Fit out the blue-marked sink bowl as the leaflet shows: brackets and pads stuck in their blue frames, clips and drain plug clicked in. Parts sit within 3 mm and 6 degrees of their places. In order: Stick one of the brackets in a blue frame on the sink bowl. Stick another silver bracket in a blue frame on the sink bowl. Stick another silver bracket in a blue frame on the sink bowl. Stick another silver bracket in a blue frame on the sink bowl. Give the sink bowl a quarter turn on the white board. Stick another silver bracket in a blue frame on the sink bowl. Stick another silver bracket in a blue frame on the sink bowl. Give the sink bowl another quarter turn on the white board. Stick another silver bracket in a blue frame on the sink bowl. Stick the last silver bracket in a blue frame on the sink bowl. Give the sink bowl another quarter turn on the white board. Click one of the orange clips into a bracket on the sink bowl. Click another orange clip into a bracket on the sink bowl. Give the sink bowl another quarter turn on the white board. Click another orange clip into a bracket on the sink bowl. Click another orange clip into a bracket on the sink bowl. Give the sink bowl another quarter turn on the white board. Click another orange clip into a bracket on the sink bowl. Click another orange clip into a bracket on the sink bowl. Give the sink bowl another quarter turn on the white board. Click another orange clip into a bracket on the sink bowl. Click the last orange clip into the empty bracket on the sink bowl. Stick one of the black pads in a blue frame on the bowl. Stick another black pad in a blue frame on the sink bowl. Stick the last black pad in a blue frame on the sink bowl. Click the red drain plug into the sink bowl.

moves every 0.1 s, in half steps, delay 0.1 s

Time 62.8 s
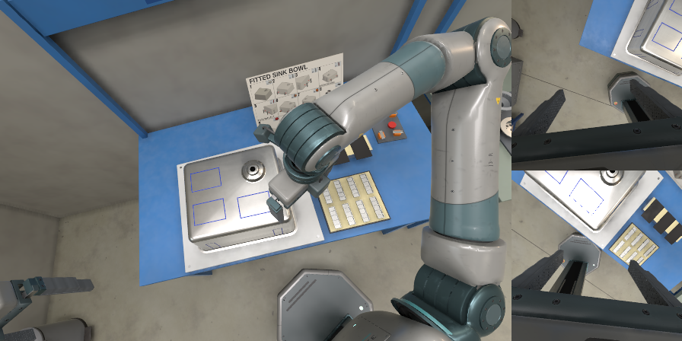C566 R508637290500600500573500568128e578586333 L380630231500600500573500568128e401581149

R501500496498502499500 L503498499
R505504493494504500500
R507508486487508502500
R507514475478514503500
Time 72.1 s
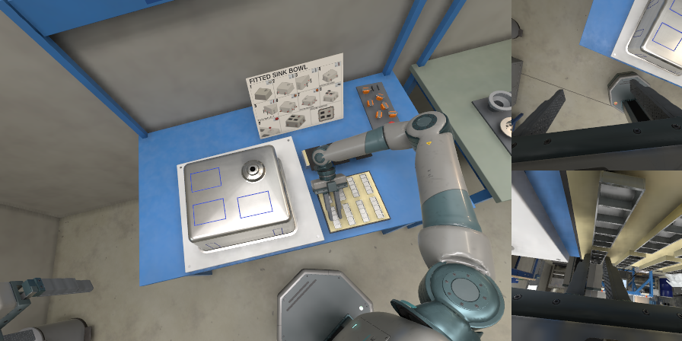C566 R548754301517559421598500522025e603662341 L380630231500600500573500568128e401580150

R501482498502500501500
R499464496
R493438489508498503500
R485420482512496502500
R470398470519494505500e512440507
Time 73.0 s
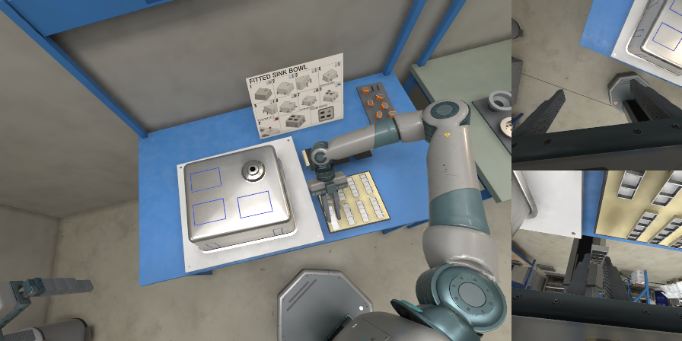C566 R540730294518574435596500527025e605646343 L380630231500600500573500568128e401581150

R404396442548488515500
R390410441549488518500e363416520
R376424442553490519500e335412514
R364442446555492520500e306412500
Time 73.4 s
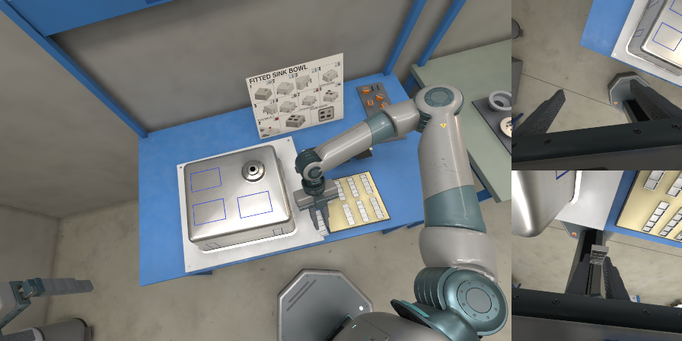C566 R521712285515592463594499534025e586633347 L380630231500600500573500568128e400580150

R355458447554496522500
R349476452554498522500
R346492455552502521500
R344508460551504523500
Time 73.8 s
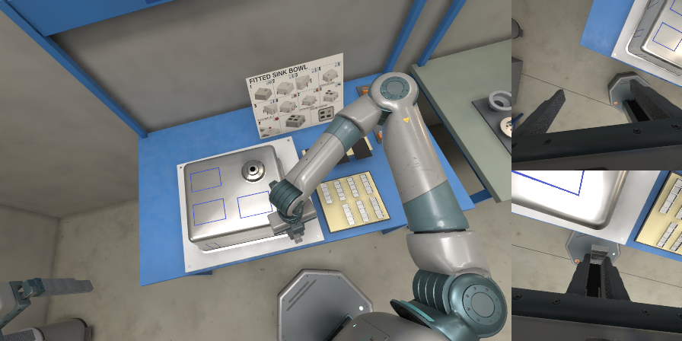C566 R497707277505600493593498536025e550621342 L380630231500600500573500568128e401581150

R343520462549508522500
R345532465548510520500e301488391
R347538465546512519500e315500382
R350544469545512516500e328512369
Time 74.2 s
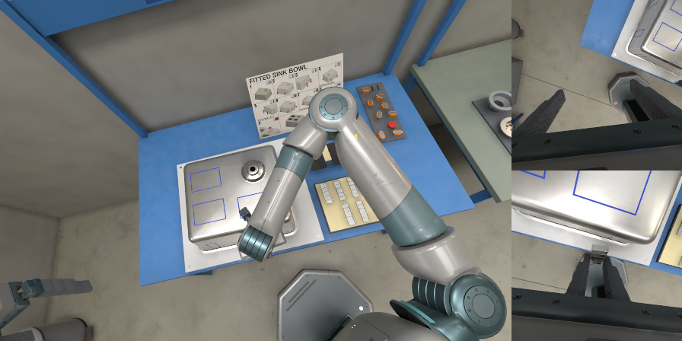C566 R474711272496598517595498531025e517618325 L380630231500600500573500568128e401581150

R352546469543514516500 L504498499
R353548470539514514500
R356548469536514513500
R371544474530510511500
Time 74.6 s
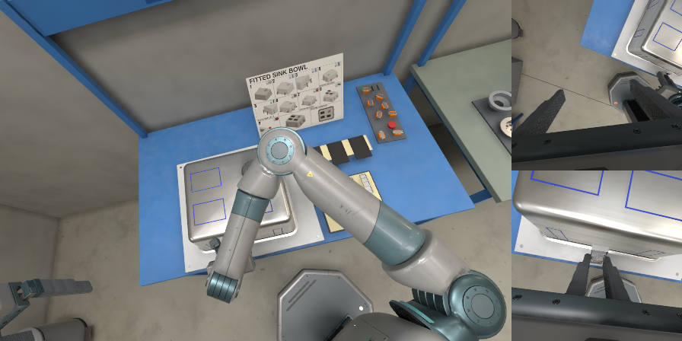C566 R449718266492591540597499524025e493623303 L380630230500600500573500568128e401580150

R390538479523506508500e430560404
R417530489515504505500e457562437
R442522496509502503500e475556463
R468514501
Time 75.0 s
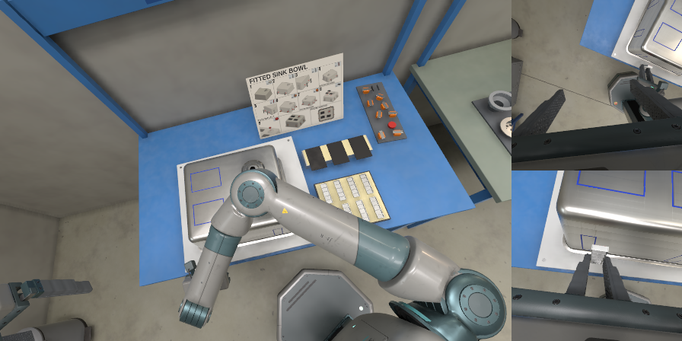C566 R431725262490585551598500519025e483632289 L379630230500600500573500568128e401581150

hold
hold
hold
hold
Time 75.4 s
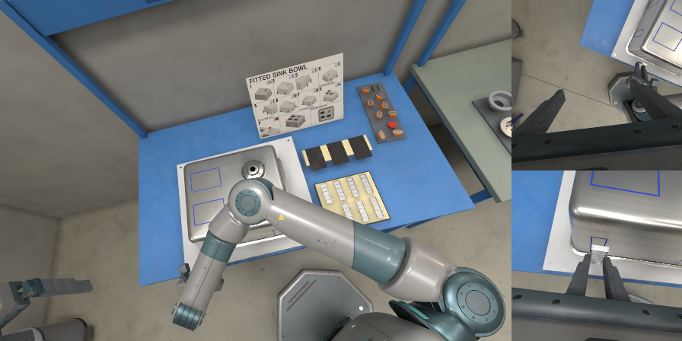C566 R428726262490584553598500519025e482634288 L380630231500600500573500568128e401581150

hold
hold
R506498502
hold
hold
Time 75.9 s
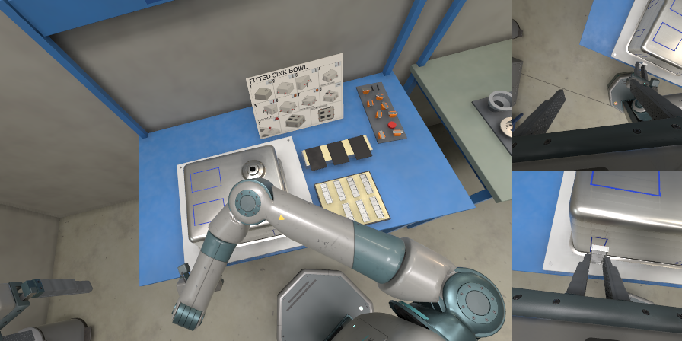C566 R428726263490584553598500519025e483634289 L380630230500600500573500568128e401581150

hold
R502498501
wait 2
R500520511
R499542521
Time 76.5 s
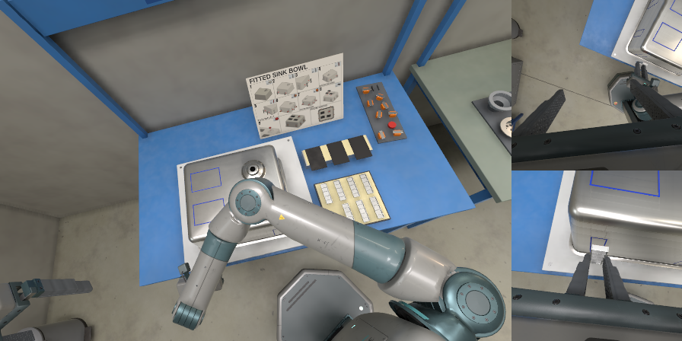C566 R428727263490584553598500519025e483635289 L380630230500600500573500568128e401581150

R495562530e507566515 Le496502505
R496570535e509576516
R497562533e510566514
R496546528501498503500e507546509
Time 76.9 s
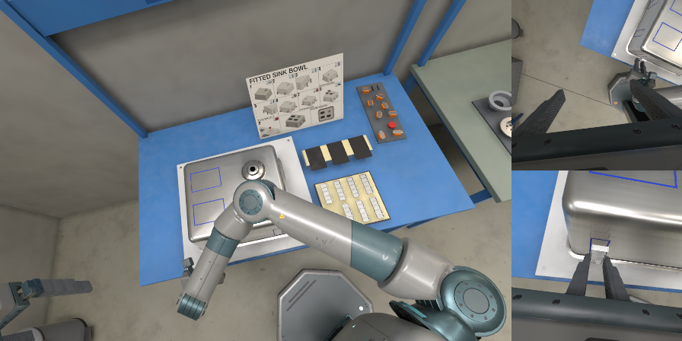C566 R427738269490584553598499519025e484645291 L380630231500600500573500568128e401581150

R498526518
R500512513
R500502511
R502500511502500501500
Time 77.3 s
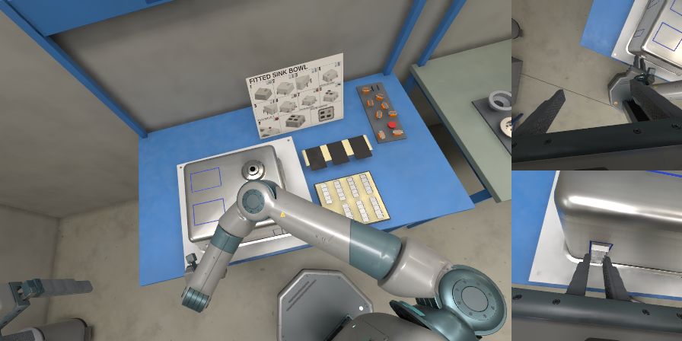C566 R426741271489584553598500520025e485648293 L380630230500600500573500568128e400580150

hold
hold
hold
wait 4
R502500505502500501521
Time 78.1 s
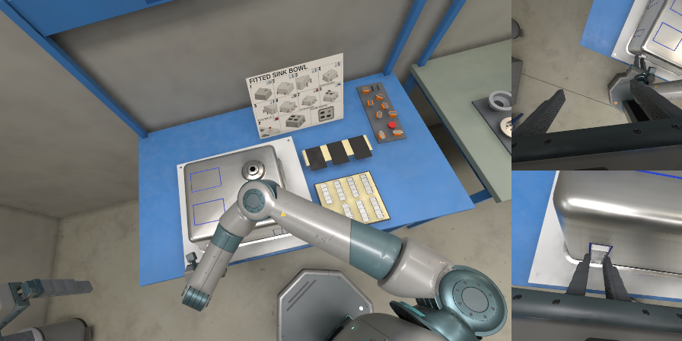C566 R426741271489584553598500520025e485648293 L380630230500600500573500568128e400580150

hold
hold
hold
hold
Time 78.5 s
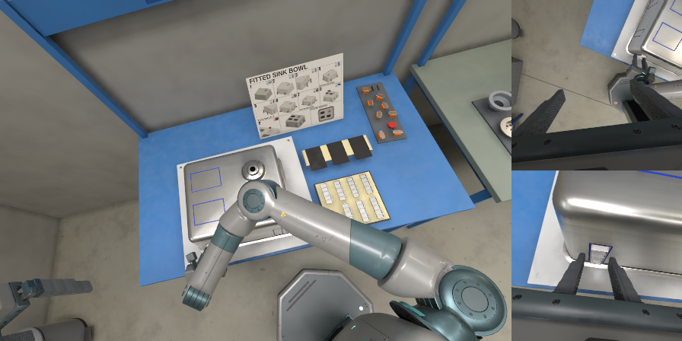C566 R426741272489584554598500520046e485648293 L380630230500600500573500568128e400580150

hold
R512488491498500499500
R521476482494500500500
R544456473486498497500
R565442473479498494500
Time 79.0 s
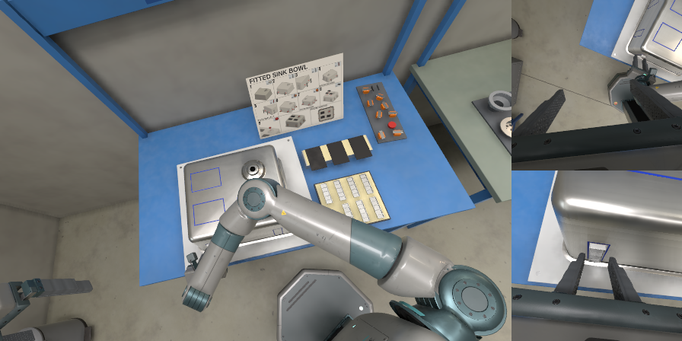C566 R429739270489585551598500520046e486646295 L379630231500600500573500568128e400580150

R590424480469496493500e556448586
R611414487459496489500e580446608 Le499504504
R626406499454496487500e604446623
R635404509450496486500e626456629
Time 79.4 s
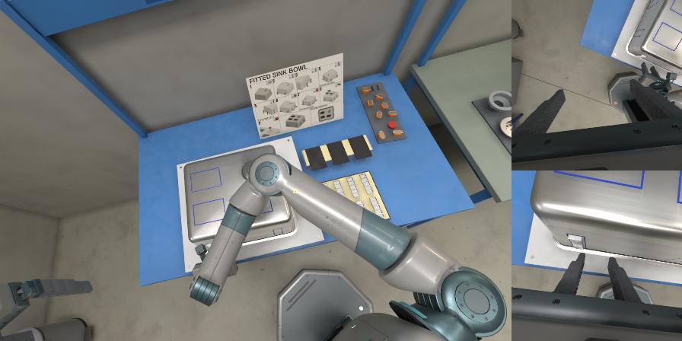C566 R447724267493595530597500523046e497637311 L380630231500600500573500568128e401581150

R641408517450496486500
R644410527448498485500
R645416536448498485500
R646420544448498485500
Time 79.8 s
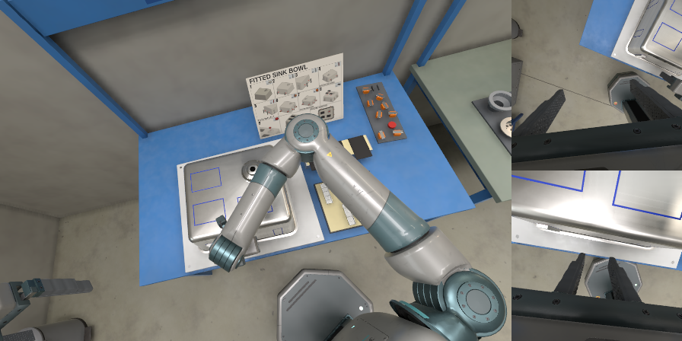C566 R467711271499600505597500524046e522633331 L380630231500600500573500568128e400581150

R647430553448498485500
R646438562448498485500
R644452572448498485500
R643464580448498485500
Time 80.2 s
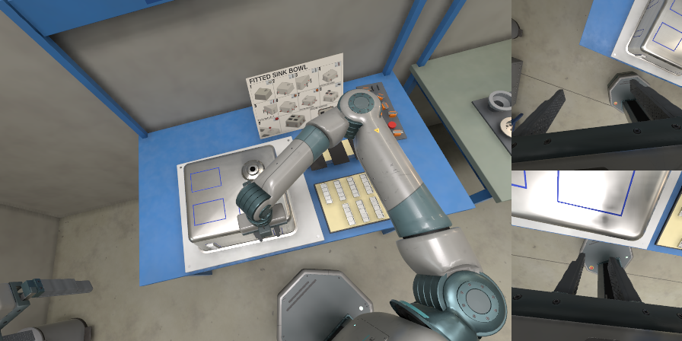C566 R490701281506597477597500526046e555635345 L380630231500600500573500568128e400581149

R638482589448500485500e691538520
R634498594450502486500
R626520597452502487500
R618540598455502488500
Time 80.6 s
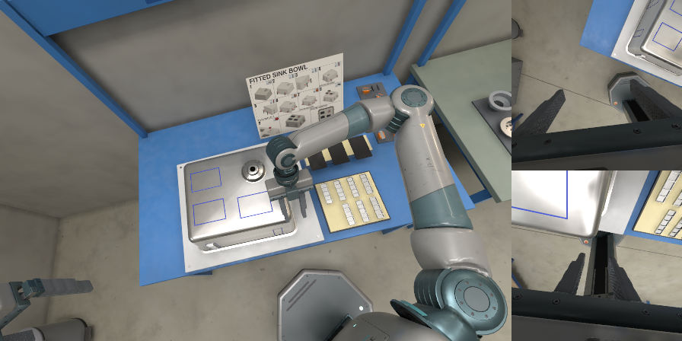C566 R511700296513586451597500525046e586642347 L380630231500600500573500568128e400581149

R607564598459502489500
R597582597464502489500
R587598593467502490500
R579610588471504492500
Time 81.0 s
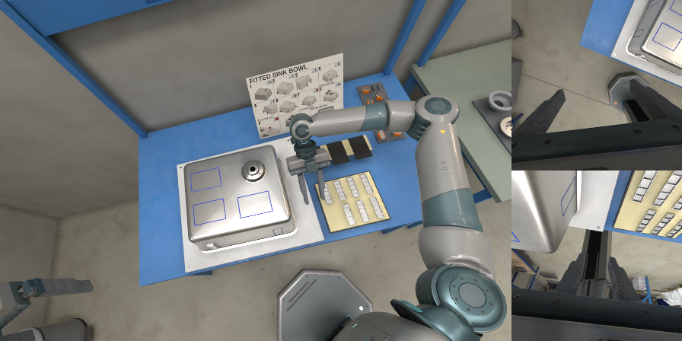C566 R528714314517571431597500524046e600651344 L380630231500600500573500568128e400581150

R571622581475504493500e496560492
R564628575479502494500e479560494
R553622564484500496500e468558495
R543608552490500498500e465552496
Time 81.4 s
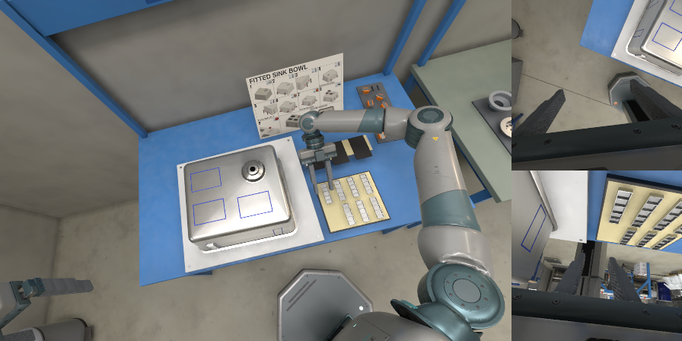C566 R537731325517562423598500522046e599660343 L380630231500600500573500568128e400581150

R531584537494500498500
R523560525
R514536514
hold
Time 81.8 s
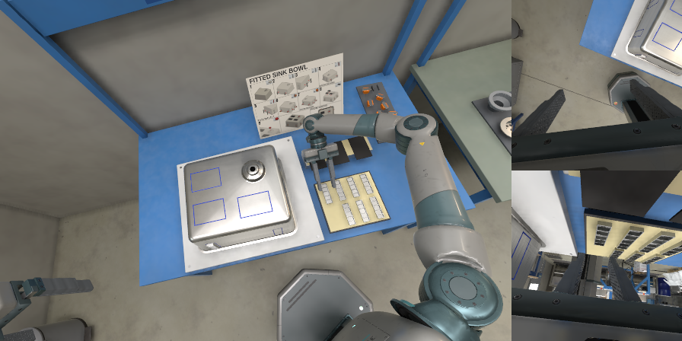C566 R541742330517559421598500522046e595666342 L380630231500600500573500568128e400581149

hold
hold
R500498500500500500500
hold
hold
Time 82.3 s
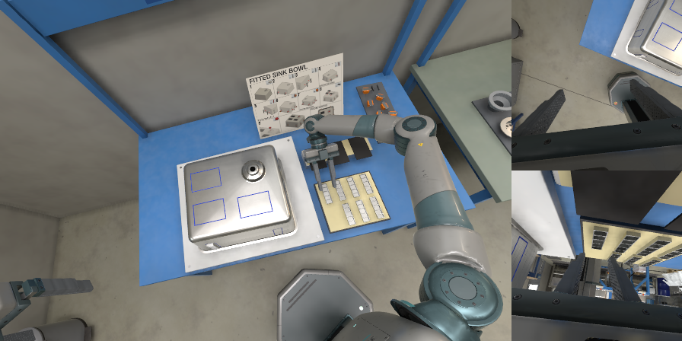C566 R542743331518559421598500522046e595666342 L380630231500600500573500568128e400581150

R501498498
hold
hold
R499498496
R498498495
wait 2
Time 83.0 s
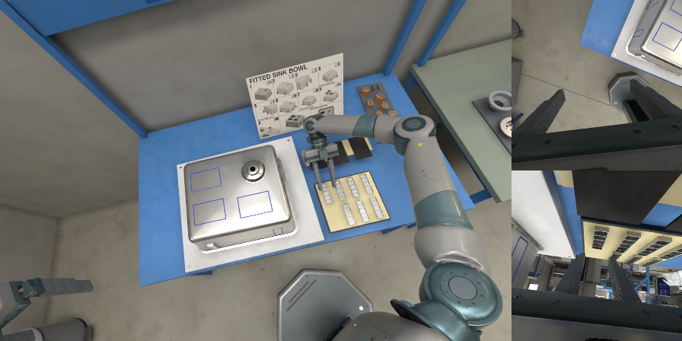C566 R541743330518559421598500522046e595666342 L380630231500600500573500568128e400581150

hold
hold
R503514491
R505532485
R507546481
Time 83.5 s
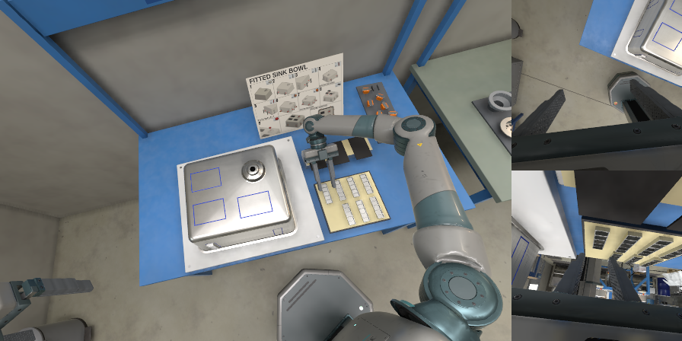C566 R541744330518559421598500522046e595667342 L380630231500600500573500568128e400581150

R507548481
R505540485
R503528491
R502516494
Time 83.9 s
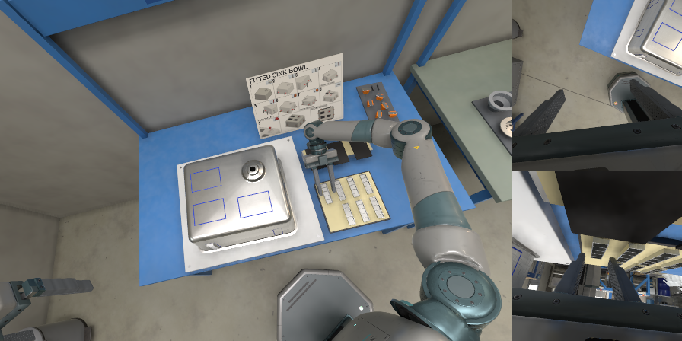C566 R542752327518559421598500522046e594671341 L380630231500600500573500568128e400581150

R501506498500500500460
R501502498500500500460
R501500498500500500460
R503498499500500500490
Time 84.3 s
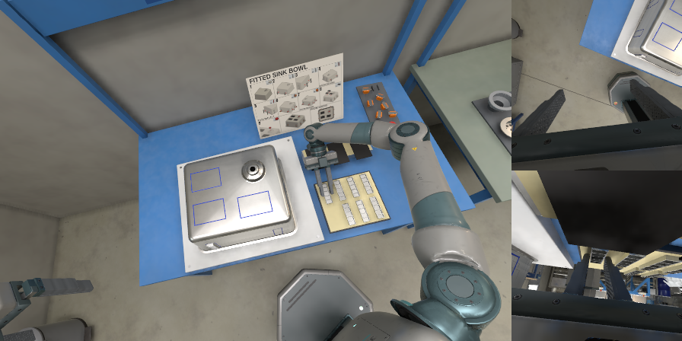C566 R542753327518559421598500522025e594672341 L380630231500600500573500568128e400581150

R503498499500500500490
R503498499500500500490
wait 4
R499482496503500499500
R498464493
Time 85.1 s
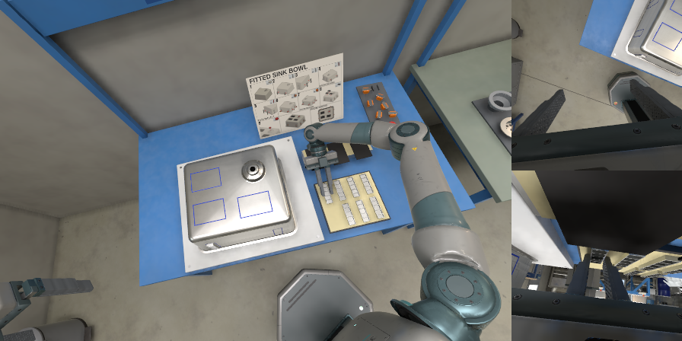C566 R542753327518559421598500522025e594671341 L380630231500600500573500568128e400581150

R493438485509500499500
R488418474514500497500e531446509
R479398458523500496500
R471384445530500494500
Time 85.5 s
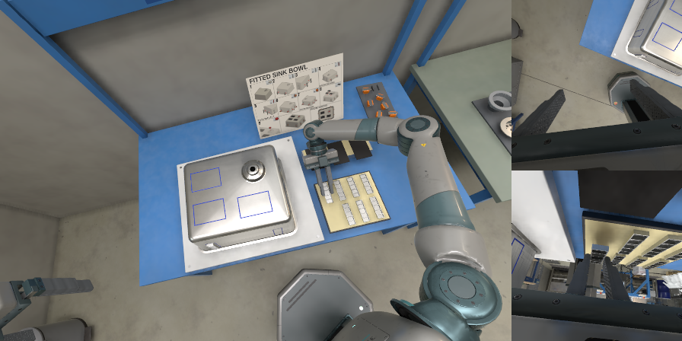C566 R541742324519564426597497522025e599663342 L380630231500600500573500568128e400581150

R463376431536498494500
R456376422541496494500
R449380413544494495500
R441388410548494496500
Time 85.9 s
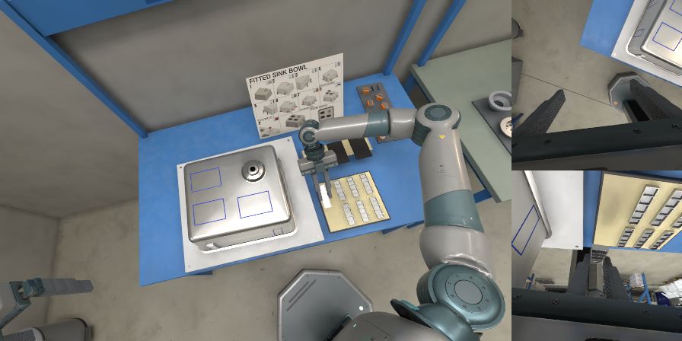C566 R533720311523581446597487522025e602652344 L380630231500600500573500568128e400581150

R432398405551494500500e416432520
R424408404552494502500e378426519
R412422402557492508500e344424513
R401438402560490511500
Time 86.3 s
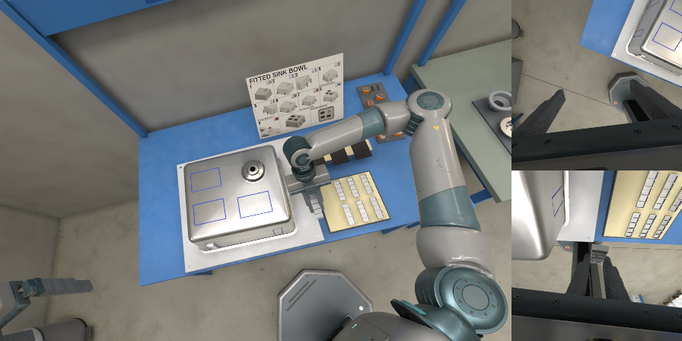C566 R520706295524594475596482521025e585641347 L380630231500600500573500568128e400581150

R389460406563490519500
R383484413564492523500
R382512421566492528500
R385534430565494532500
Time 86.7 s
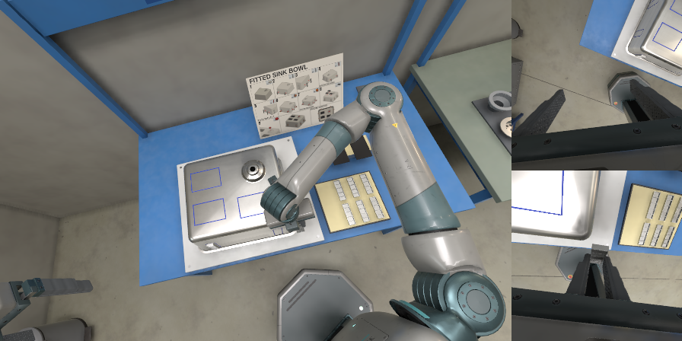C566 R503703283515599507597484520025e548630342 L380630231500600500573500568128e401581150

R399564444566494535500
R418584455564496536500
R456594469552496532500
R489592483540498525500
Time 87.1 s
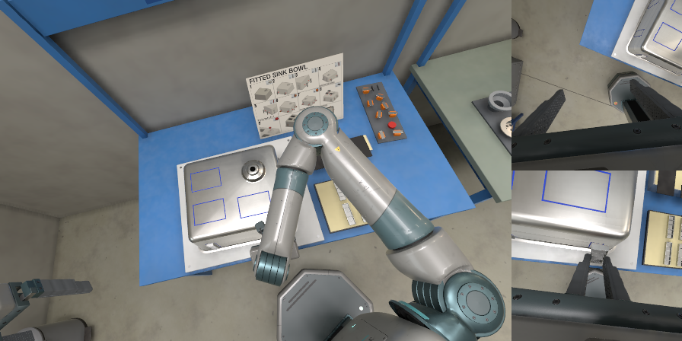C566 R488715275497591542598494519025e514634326 L379630230500600500573500568128e401581150

R517574494525498518500
R527554501516500510500
R525530503
hold
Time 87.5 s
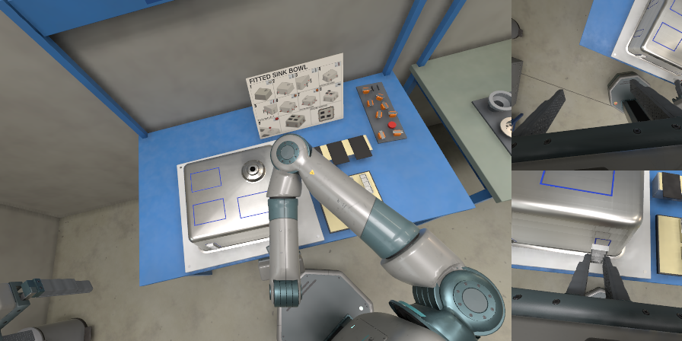C566 R491726275490585552598500519025e506644320 L380630231500600500573500568128e401581150

hold
hold
hold
hold
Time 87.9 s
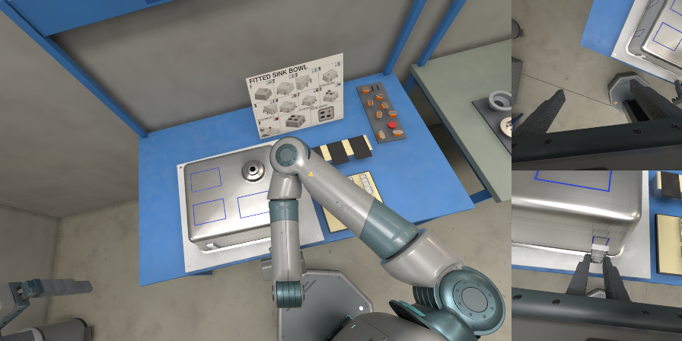C566 R491726275490584553598500519025e506645319 L380630231500600500573500568128e401581150

hold
hold
R506500502
hold
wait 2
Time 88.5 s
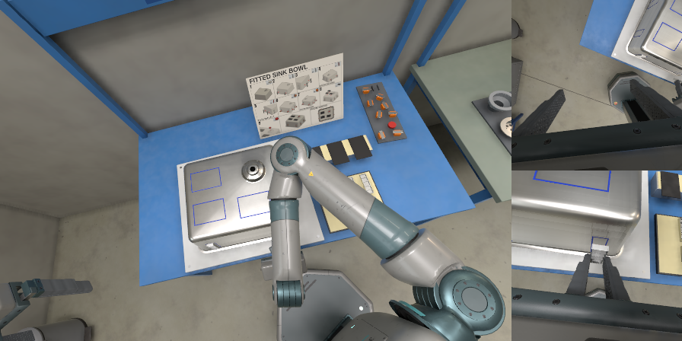C566 R492727275490584553598500519025e507645320 L380630231500600500573500568128e401581150

hold
R503518510
R501540522
R499560532
R498568533
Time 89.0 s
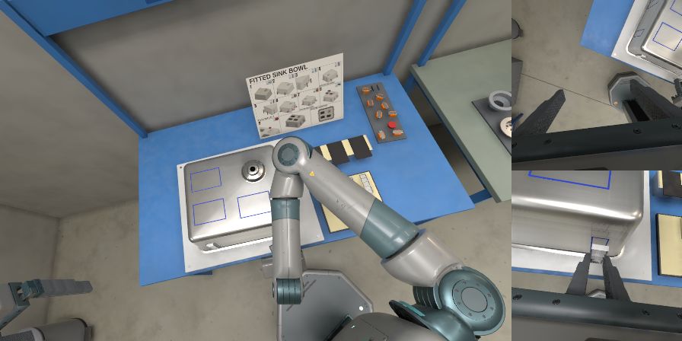C566 R491732278490584553598499519025e509648321 L380630230500600500573500568128e401581150

R499560532e527528518
R499546525499498502500e522516515
R499526519
R502512513
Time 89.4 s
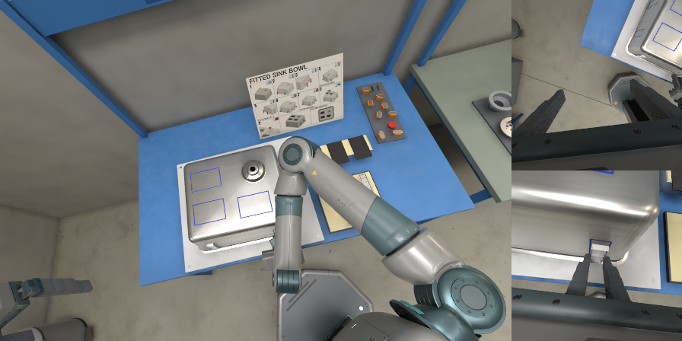C566 R491740283490584553598500519025e512652324 L380630231500600500573500568128e400581150

R500504511
R500502511502500501500
hold
hold
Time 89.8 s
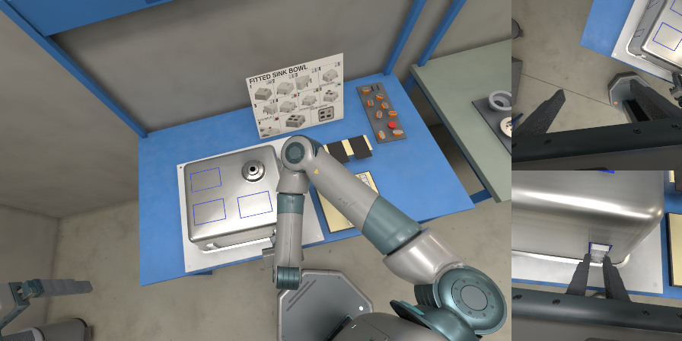C566 R490741284490584553598500520025e514652325 L380630230500600500573500568128e400581150

hold
hold
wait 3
R503500503500500500521
hold
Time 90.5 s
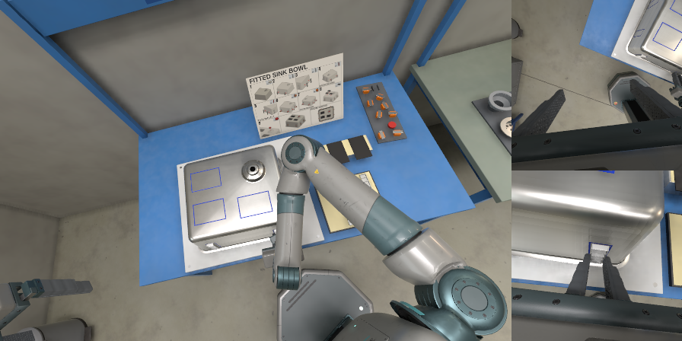C566 R490741284490584553598500520042e514652325 L380630230500600500573500568128e400581150

hold
hold
hold
hold
